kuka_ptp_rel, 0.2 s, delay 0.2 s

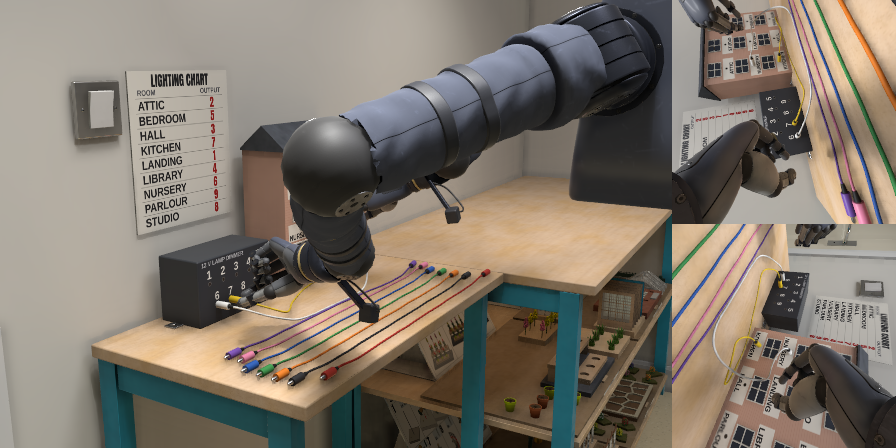R joints 88 35 -120 111 1 -54 39, 597 -102 912, 75 -34 -57, 41 91 0, 6, tips 15 32 124, 16 62 126, 6 43 73, -10 40 66, -21 40 59. L joints 59 61 -102 113 -30 -49 46, 558 266 856, 75 43 -51, -55 83 -12, 6, tips 15 -32 124, 16 -62 125, 7 -44 74, -10 -41 66, -21 -39 59. Torso joints 703. Base. Camera -183 1057 1199, 57 -79 -21, -81 -58 -1

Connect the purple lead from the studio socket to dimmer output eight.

R: PTP_REL {A1 -2.48, A2 0.60, A3 0.81, A4 0.13, A5 0.21, A6 -6.30, A7 2.23}
R: GRIP(5.9)
L: PTP_REL {A1 0.22, A2 -2.42, A3 1.17, A4 0.05, A5 6.53, A6 -7.57, A7 -2.48}
L: GRIP(5.4)
